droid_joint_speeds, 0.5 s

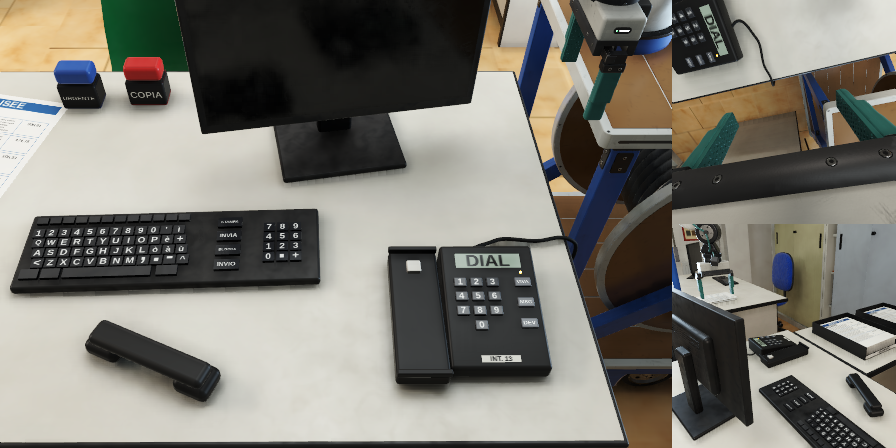R joints -60 2 127 0 51 60, 443 333 265, 0 0 -100, 0 -100 0, 110. Camera 759 1017 768, 0 -66 -75, -100 0 0

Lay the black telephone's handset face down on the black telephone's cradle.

[0.06, 0.13, -0.10, -0.05, -0.07, 0.02, 0.15]
